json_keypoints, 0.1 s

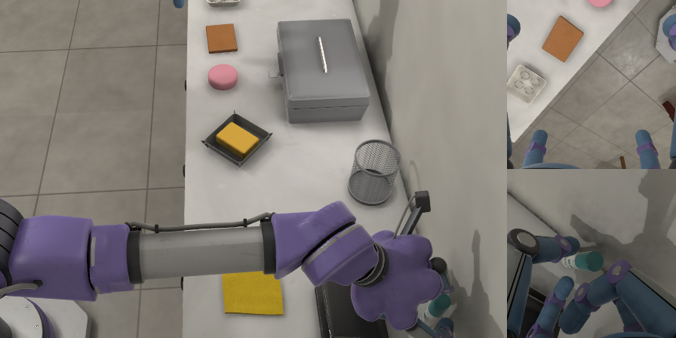R 899 -535 893, 65 -20 -73, -28 -96 0, 46, tips 0 -33 179, -26 0 114, 0 33 179, -47 0 179. L 738 224 1023, 0 0 -100, -36 -93 0, 195, tips 0 110 179, 110 0 179, 0 -110 179, -110 0 179. Camera 536 -744 1650, 20 56 -80, 94 -34 0
{"right": {"points": [820.5, -511.2, 980.4, 908.4, -503.2, 892.7, 889.6, -566.4, 892.9], "thumb": [0.0, -32.9, 179.0], "index": [-26.0, 0.0, 113.8], "middle": [0.0, 32.7, 178.7], "ring": [-47.3, 0.0, 178.8]}, "left": {"points": [738.0, 223.9, 1143.1, 699.7, 123.3, 1023.1, 776.6, 324.6, 1023.2], "thumb": [0.0, 109.8, 178.8], "index": [109.9, 0.0, 178.8], "middle": [0.0, -109.9, 178.8], "ring": [-109.9, 0.0, 178.8]}}

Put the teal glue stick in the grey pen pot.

{"right": {"points": [821.7, -511.0, 978.6, 909.6, -503.0, 890.9, 890.9, -566.2, 891.1], "thumb": [0.0, -33.1, 179.0], "index": [-26.3, 0.0, 113.1], "middle": [0.0, 32.5, 179.3], "ring": [-47.6, 0.0, 179.5]}, "left": {"points": [738.2, 224.1, 1142.9, 699.8, 123.5, 1022.9, 776.7, 324.7, 1023.0]}}
